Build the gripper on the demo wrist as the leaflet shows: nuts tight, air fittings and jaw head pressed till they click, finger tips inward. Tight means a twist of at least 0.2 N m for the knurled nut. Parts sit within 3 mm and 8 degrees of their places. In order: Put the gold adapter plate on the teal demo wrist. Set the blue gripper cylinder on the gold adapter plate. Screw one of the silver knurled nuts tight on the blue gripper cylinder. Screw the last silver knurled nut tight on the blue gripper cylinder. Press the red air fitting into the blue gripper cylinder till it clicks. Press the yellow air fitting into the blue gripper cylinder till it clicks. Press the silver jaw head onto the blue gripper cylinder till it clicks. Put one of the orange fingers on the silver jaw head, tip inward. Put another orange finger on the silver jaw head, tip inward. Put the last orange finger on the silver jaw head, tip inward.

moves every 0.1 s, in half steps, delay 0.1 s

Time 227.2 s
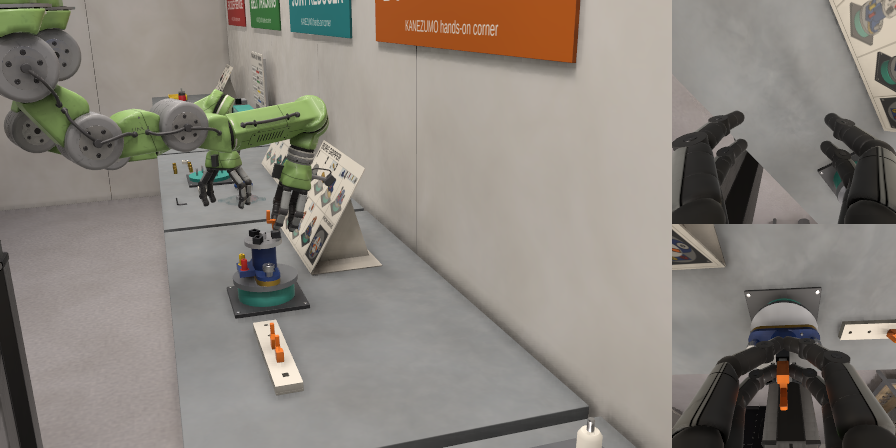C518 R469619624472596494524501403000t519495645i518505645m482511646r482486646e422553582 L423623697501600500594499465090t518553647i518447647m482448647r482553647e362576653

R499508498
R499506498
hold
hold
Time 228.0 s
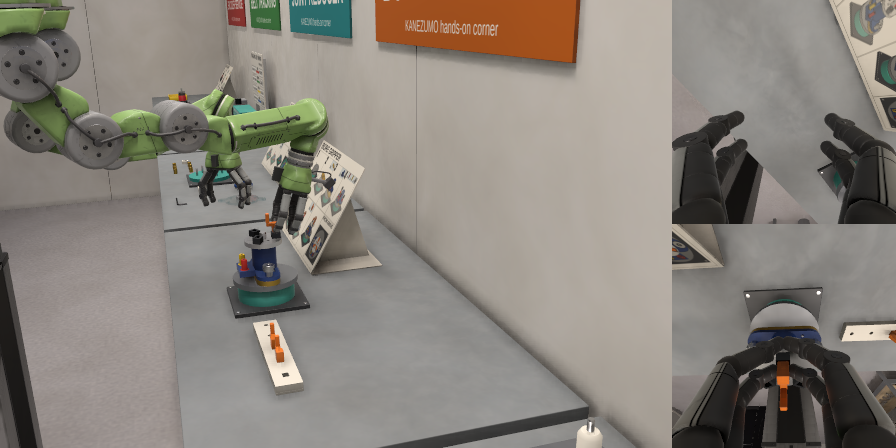C518 R468620624472596494524501403000t519494645i518505645m482511646r482486646e423554583 L423623697501600500594499465090t518553647i518447647m482448647r482553647e362576653

Rt500487502i500514502m500509501r500493501
Rt500491501m500509501r500493501
Rm500504501r500496501
Ri500502500m500501500r500499500
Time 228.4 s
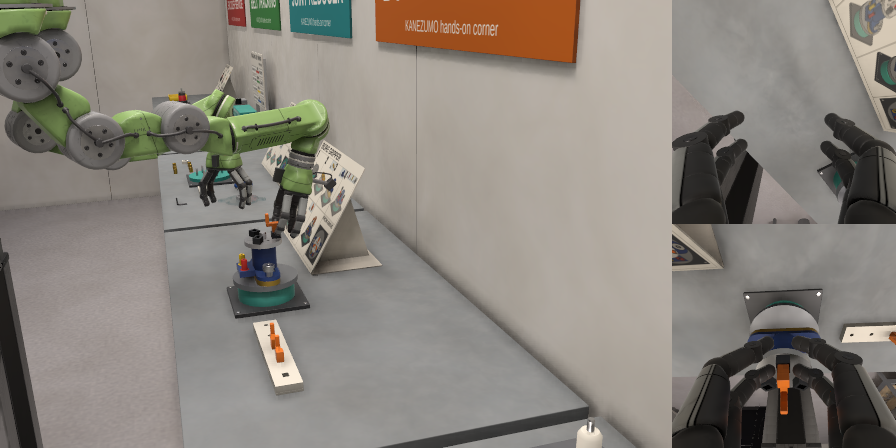C518 R469621624472596494524501403021t519481647i518518647m482519647r482480646e423554583 L424623697500600500594499465090t518553647i518447647m482448647r482553647e362576653

R496494495r500501500
R497478495
R498458496
R499434498500502500500e500474500
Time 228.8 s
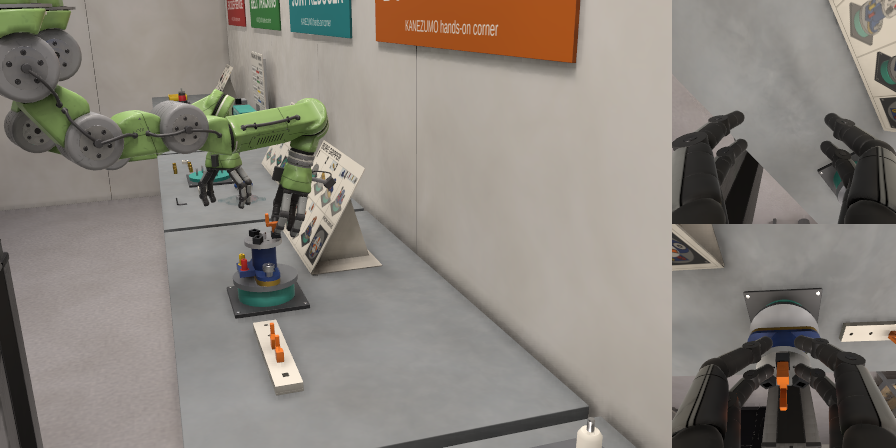C518 R469619624472596494524501403023t518480646i518520647m482520647r482480647e422554582 L423623697501600500594499465090t518553647i518447647m482448647r482553647e362576653

R496422495499506498500e498472496
R497436470500518496500e490484478
R498464441500530496500
R495498420500538496500
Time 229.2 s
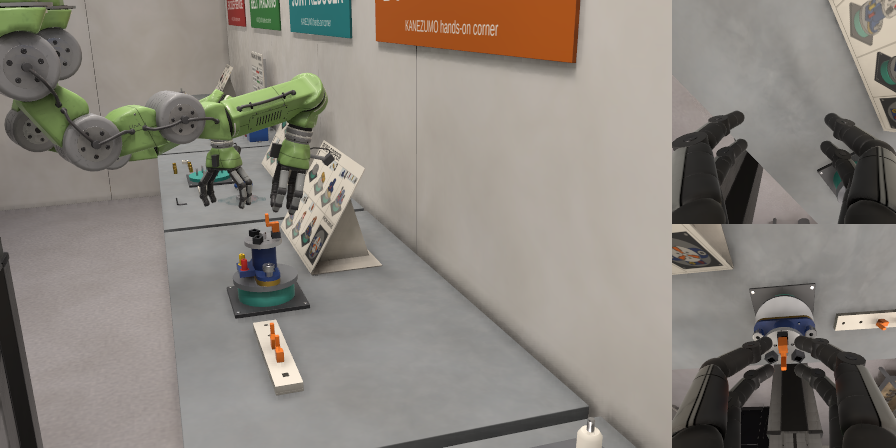C518 R469606622474597496519501402024t518480646i518520647m482520647r482480647e421549580 L424623697501600500594499465090t518553647i518447647m482448647r482553647e362576653

R496518413500538496500
R499528410498538496500
R506528411497538495500e475532448
R504530412497538495500
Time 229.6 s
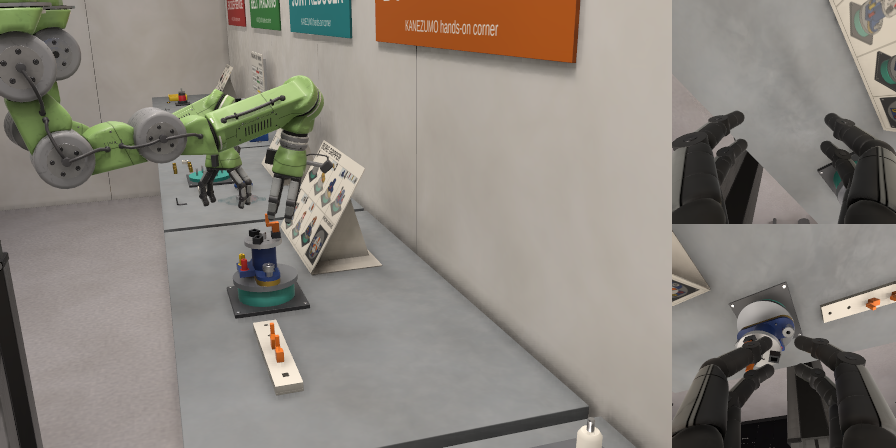C518 R469608606478597503492501400024t518480646i518520647m482520647r482480647e414557568 L423623697501600500594499465090t518553647i518447647m482448647r482553647e362576653

R500532411497538495500
R497532415497536493500
R496530418495536494500
R497530419496538495500
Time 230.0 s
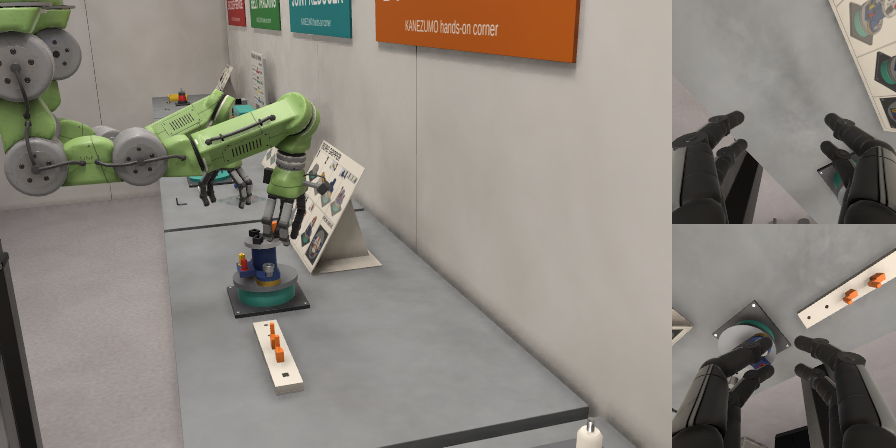C518 R471614588484598507465501406024t518480646i518520647m482520647r482480647e408564558 L424623697501600500594499465090t518553647i518447647m482448647r482553647e362576653

R499530419496538495500
R501530418496536495500
R500528416493536495500
R500528416493536495500
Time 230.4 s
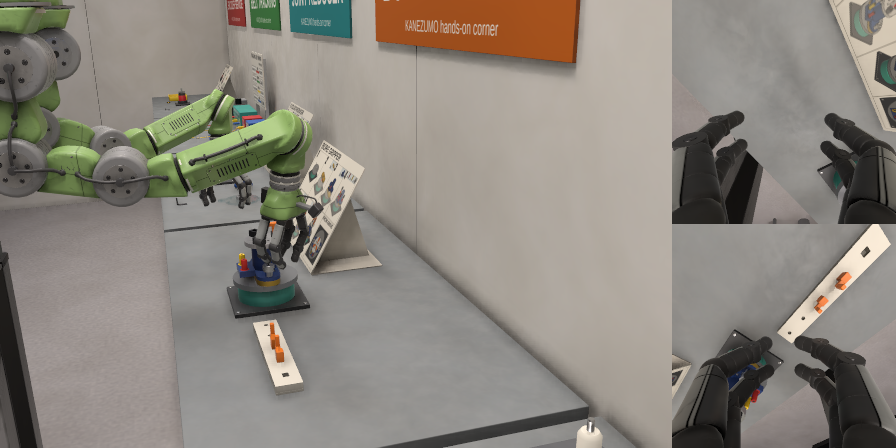C518 R471620571490599509441501419024t518480646i518520647m482520647r482480647e402571550 L424623697501600500594499465090t518553647i518447647m482448647r482553647e362576653

R500528416494538496500
R500530416494538496500
R501530420494536496500
R501532422494536496500
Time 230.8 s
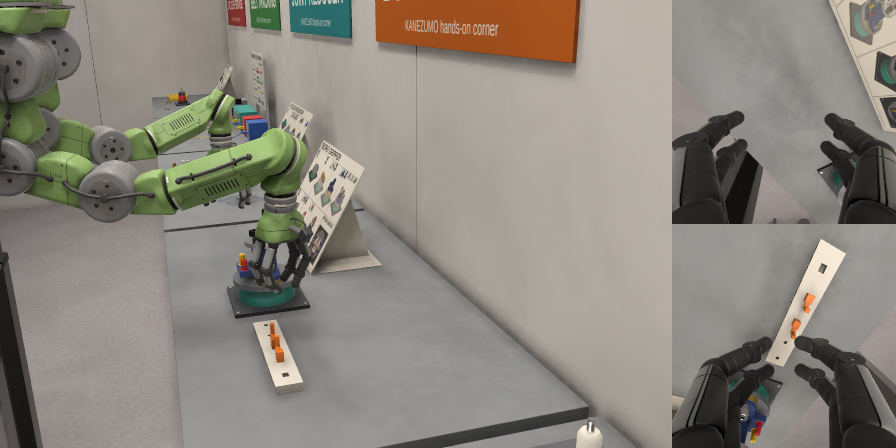C518 R472627553495600507422500438024t518480646i518520647m482520647r482480647e399577545 L424623697501600500594499465090t518553647i518447647m482448647r482553647e362576653

R500534425492536497500
R499546434492538497500
R498554445492536497500
R496554469494526496500
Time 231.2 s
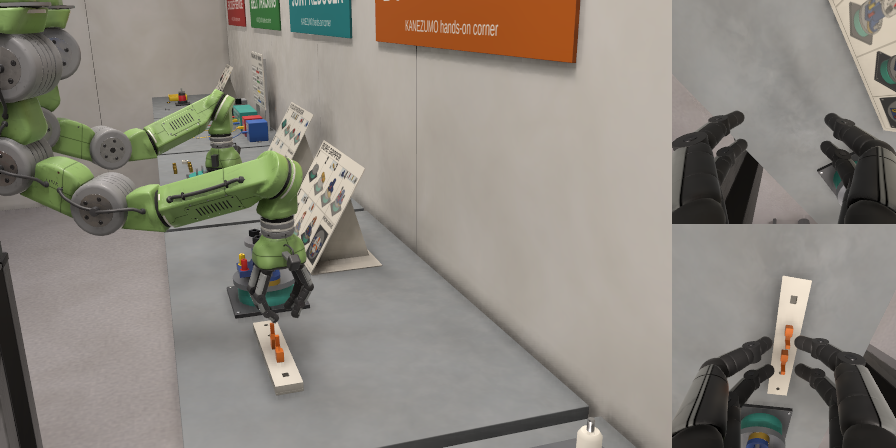C518 R473635538498600503408499460024t518480646i518520647m482520647r482480647e397581541 L424623697501600500594499465090t518553647i518447647m482448647r482553647e362576653

R496546487496516497500
R496526497497508499500
hold
R498500501
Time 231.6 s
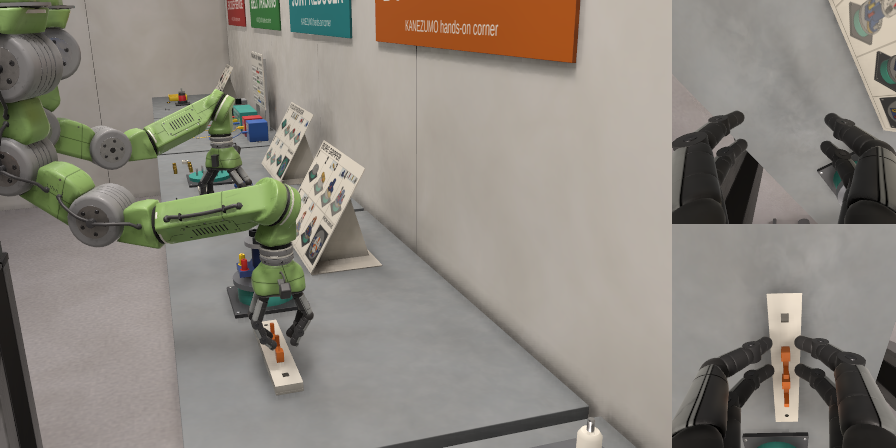C518 R473644533499600501403499474024t518480646i518520647m482520647r482480647e396585540 L424623697501600500594499465090t518553647i518447647m482448647r482553647e362576653

R498500501499500498500
hold
hold
hold
